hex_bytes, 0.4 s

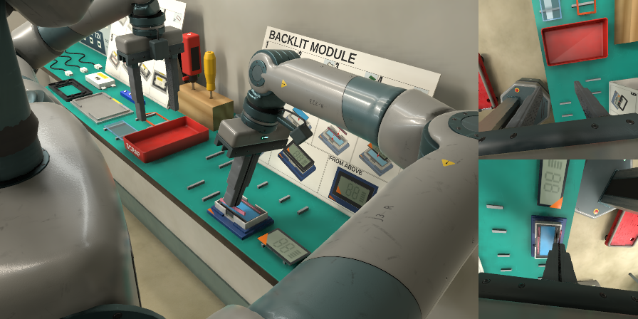R -18 493 701, -28 96 4, -77 -20 -61, 2. L -182 403 908, 0 100 0, 78 0 63, 70. Camera 550, -1 50 86, 100 1 0

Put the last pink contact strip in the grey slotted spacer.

80280480B7E67FC801FFF800800800800800800740
